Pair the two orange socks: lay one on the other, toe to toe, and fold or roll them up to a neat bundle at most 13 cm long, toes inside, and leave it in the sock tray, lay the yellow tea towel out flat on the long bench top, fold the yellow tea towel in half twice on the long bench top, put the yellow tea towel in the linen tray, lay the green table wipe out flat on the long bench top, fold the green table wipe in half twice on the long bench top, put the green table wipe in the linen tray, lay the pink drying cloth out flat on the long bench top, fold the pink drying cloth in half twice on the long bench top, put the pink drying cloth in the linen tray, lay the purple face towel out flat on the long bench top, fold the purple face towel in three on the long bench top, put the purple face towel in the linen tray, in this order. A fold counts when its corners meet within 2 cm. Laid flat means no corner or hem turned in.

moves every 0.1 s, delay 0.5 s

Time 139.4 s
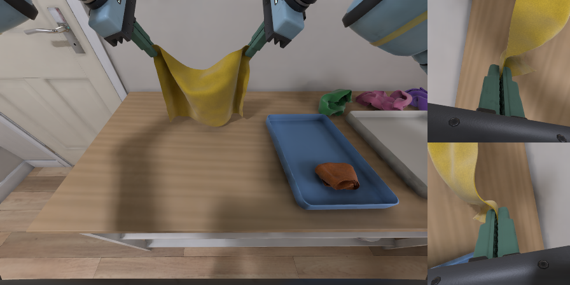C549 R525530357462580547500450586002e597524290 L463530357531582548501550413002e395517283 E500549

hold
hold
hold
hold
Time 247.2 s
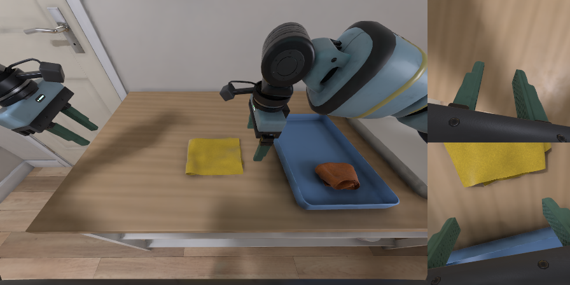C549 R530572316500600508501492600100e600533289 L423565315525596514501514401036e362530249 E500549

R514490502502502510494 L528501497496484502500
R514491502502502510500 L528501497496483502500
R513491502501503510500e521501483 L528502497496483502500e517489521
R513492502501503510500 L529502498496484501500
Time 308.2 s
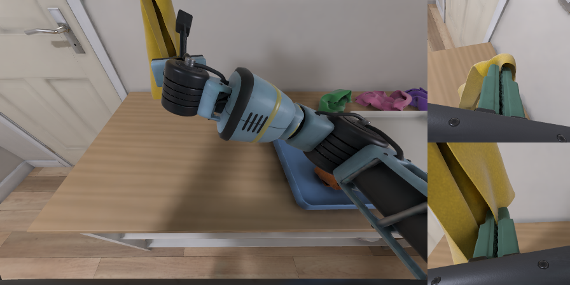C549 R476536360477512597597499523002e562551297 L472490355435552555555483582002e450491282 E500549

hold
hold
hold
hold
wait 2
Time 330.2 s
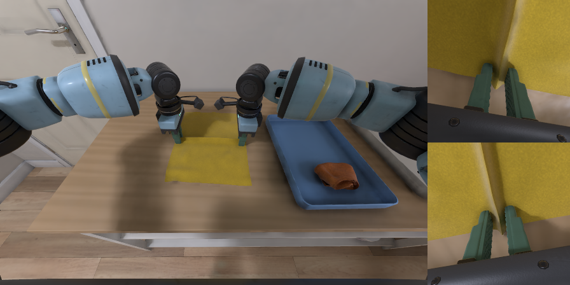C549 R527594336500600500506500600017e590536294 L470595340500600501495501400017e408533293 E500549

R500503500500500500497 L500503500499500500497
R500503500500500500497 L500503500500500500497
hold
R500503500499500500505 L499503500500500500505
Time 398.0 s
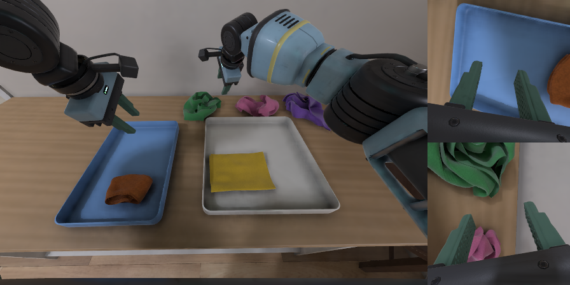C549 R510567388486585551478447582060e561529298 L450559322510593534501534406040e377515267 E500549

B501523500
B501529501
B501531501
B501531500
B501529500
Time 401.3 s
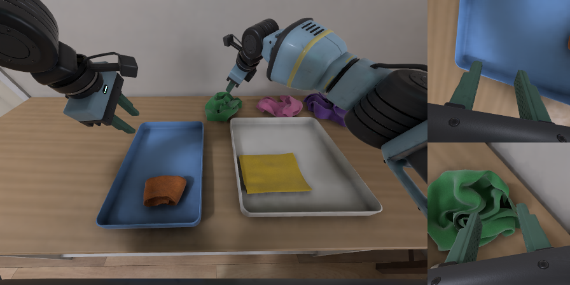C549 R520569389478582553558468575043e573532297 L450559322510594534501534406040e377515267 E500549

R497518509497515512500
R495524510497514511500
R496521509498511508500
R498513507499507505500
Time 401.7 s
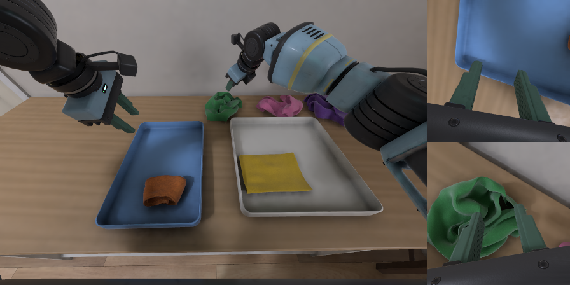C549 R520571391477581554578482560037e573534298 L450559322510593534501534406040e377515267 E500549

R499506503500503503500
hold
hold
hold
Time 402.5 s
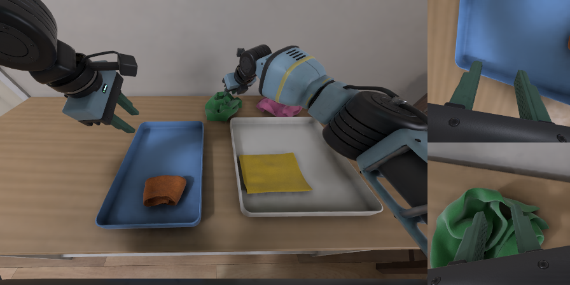C549 R518581396475579556591500541030e568541298 L450559322510593534501534406040e377515267 E500549

R495510505
R497510504
R498511504
R498511504
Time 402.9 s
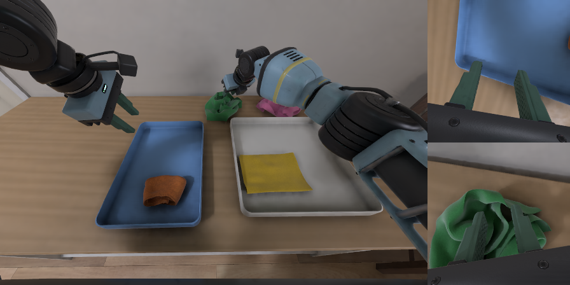C549 R516583397475579556591500541030e565542298 L450559322510593534501534406040e377515267 E500549

R498509503
R500505502e491499498
R501503501
hold
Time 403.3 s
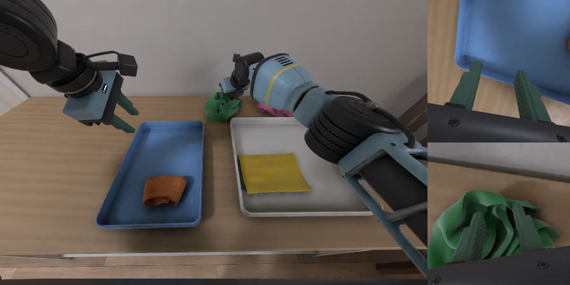C549 R515587399475579557591500541034e558543298 L450559322510593534501534406040e377515267 E500549

hold
R500499500500500500493
R500499500
hold
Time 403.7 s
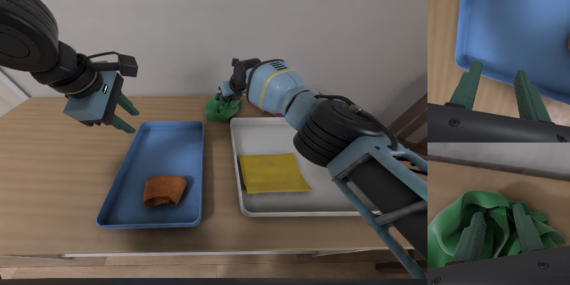C549 R515591400475579557591500541034e554544298 L450559322510593534501534406040e377515267 E500549

hold
R500500500500500500493
hold
R500500500500500500493
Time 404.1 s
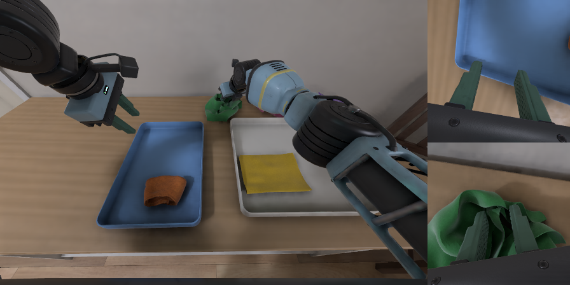C549 R515591400475579557591500540027e554544297 L450559322510593534501534406040e377515267 E500549

hold
hold
hold
R500500500500500500495
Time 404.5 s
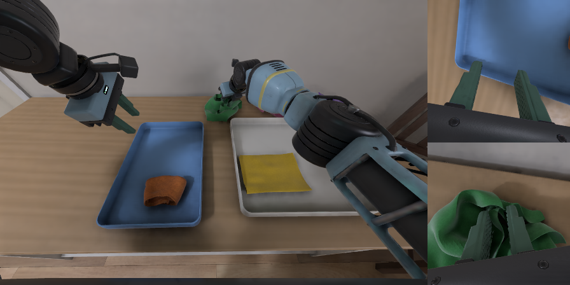C549 R515591400475579556591500541020e554544297 L450559322510593534501534406040e377515267 E500549

hold
hold
hold
R500500500500500500495
hold
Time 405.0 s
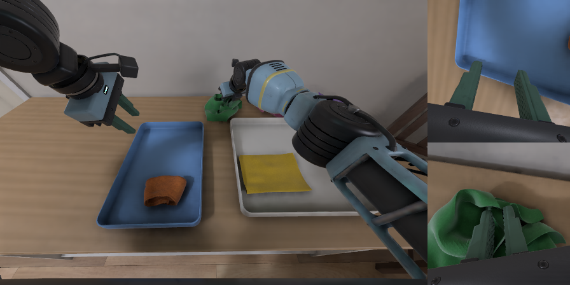C549 R515591400475579556591500541007e554544297 L450559322510593534501534406040e377515267 E500549

hold
hold
hold
hold
hold
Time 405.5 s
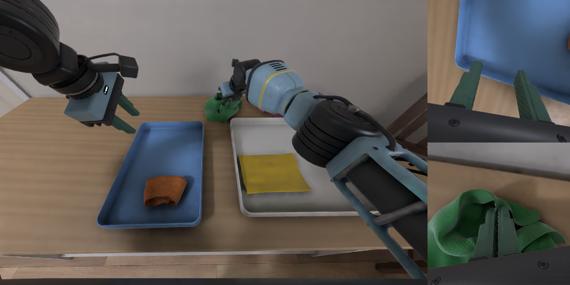C549 R515591400475579556591500541002e554544297 L450559322510593534501534406040e377515267 E500549

hold
R500489498
R500478495
R502467492
R502463490501500500500
R500459488503502501500
R498459487504504502500
R498459487504504502500e522478497
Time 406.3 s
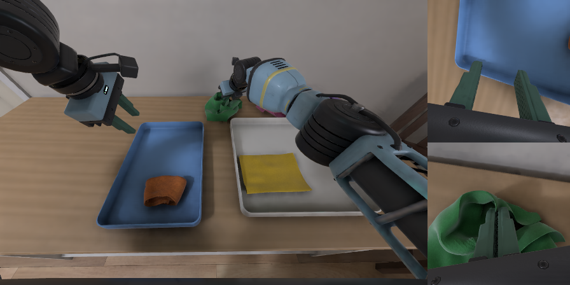C549 R515586399475579557591499540002e558543298 L450559322510593534501534406040e377515267 E500549

R497459487504504502500
R497459485504504501500
R496459485504504501500
R497460485504504502500
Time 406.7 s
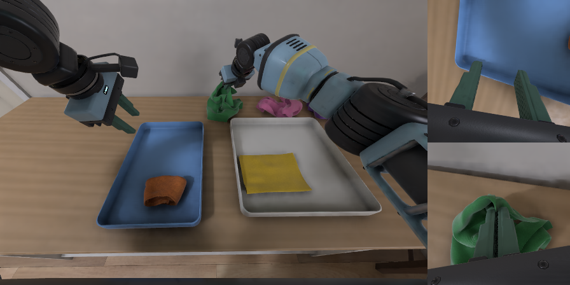C549 R515569394476576561593499537002e570535298 L450559322510593534501534406040e377515267 E500549

R498461485504505502500
R497461486504505501500e505478494
R496461486504504501500 Le500500500
R496461485503504501500e500478494
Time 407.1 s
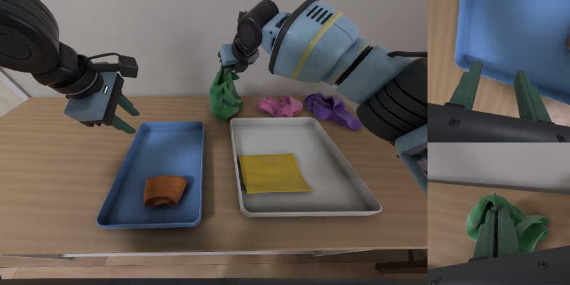C549 R513551388479571567595499532002e576526296 L450559322510593534501534406040e377515267 E500549

R498464485501504500500
R497457485502504500500
R496462485501504500500
R496461485501504500500
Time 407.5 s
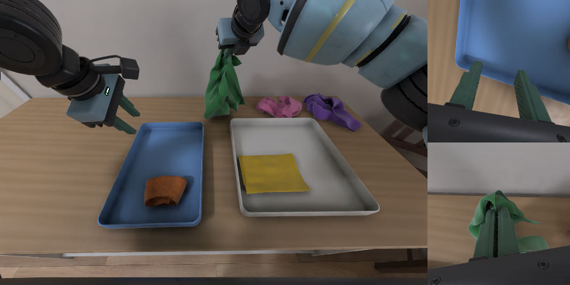C549 R512535382481566573597499525002e579519295 L450560322510593534501534406040e377515267 E500549

R497461485501504501500e492476491
R497459484502504501500
R496458484502504500500
R496460484502504500500
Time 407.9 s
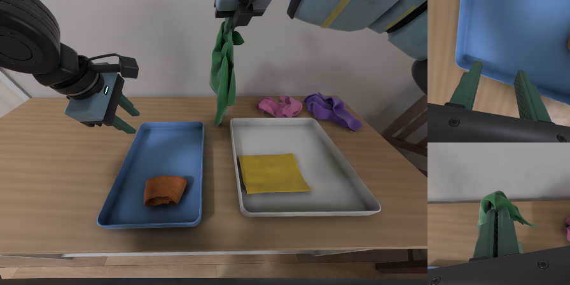C549 R510518375486565575598499519002e577509292 L450560322510593534501534406040e377515267 E500549

R497463485502504500500
R499472487501503500500e488490494
R499481491501502500500
R500492496
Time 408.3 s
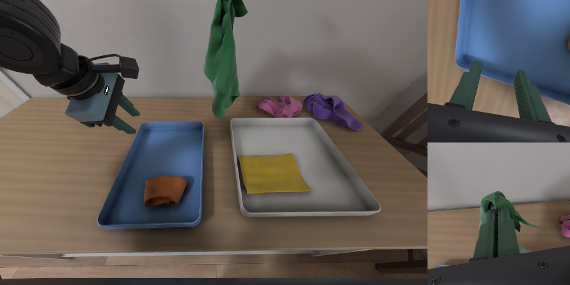C549 R509498368490563577599500513002e572499288 L450560322510593534501534406040e377515267 E500549

R500496499
hold
hold
hold
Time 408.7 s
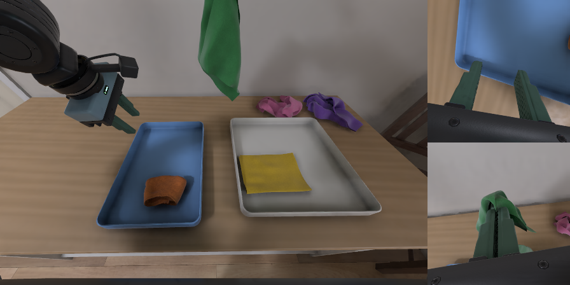C549 R508487363493561579600499509002e568493285 L450559322510594534501534406040e377515267 E500549

hold
hold
hold
hold
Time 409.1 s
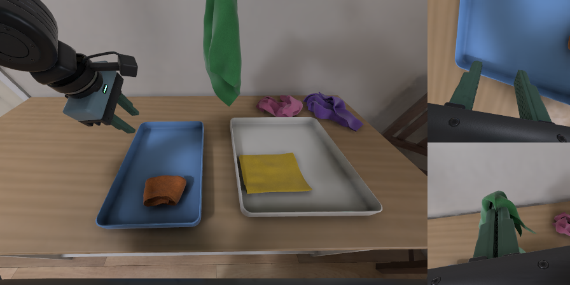C549 R508486362493561579600499509002e568493284 L450559322510593534501534406040e377515267 E500549

hold
hold
hold
hold
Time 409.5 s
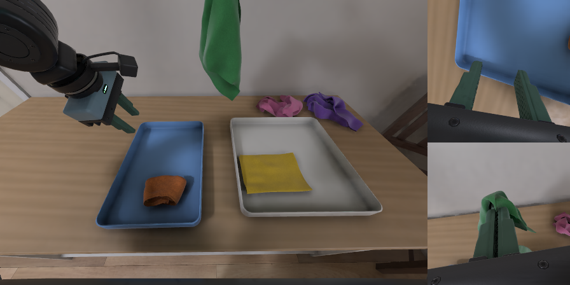C549 R508486362493561579600499509002e568493284 L450559322510593534501534406040e377515267 E500549

hold
hold
hold
hold
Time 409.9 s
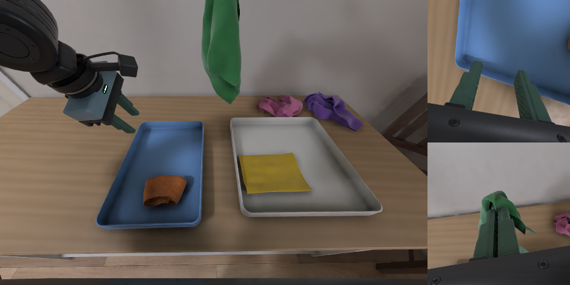C549 R508486362493561579600499509002e568493284 L450559322510593534501534406040e377515267 E500549

hold
hold
hold
hold
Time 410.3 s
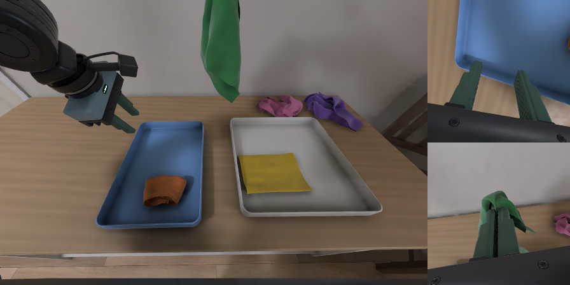C549 R508486362493561579600499509002e568493284 L450559322510593534501534406040e377515267 E500549

hold
hold
hold
hold
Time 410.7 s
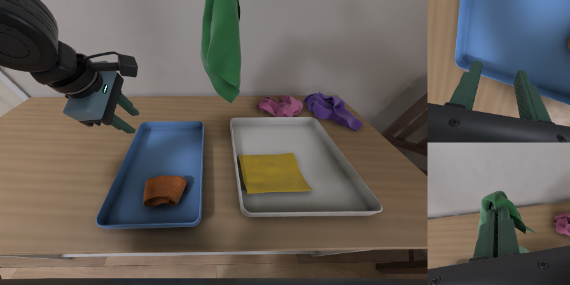C549 R508486362493561579600499509002e568493284 L450559322510593534501534406040e377515267 E500549

hold
hold
hold
hold
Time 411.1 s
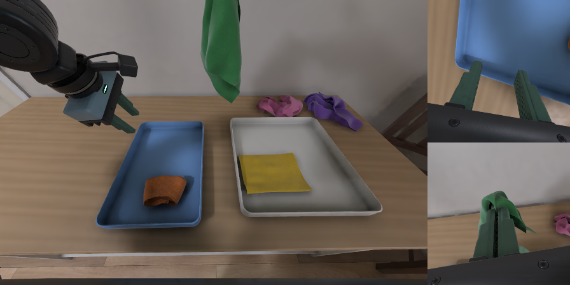C549 R508486362493561579600499509002e568493284 L450559322510593534501534406040e377515267 E500549

hold
hold
hold
hold
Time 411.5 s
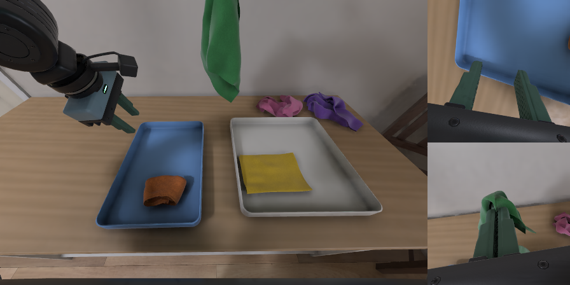C549 R508486362493561579600499509002e568493284 L450559322510593534501534406040e377515267 E500549

hold
hold
hold
B500501500
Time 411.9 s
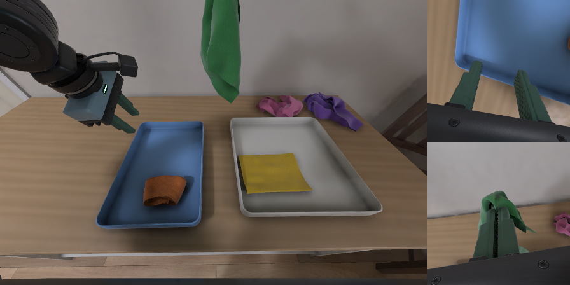C549 R508486362493561579600499509002e568493284 L450559322510593534501534406040e377515267 E500549

B500504500
B499508500
B499511500
B499513500
B498515500
B498518500
B498520501
B498523501
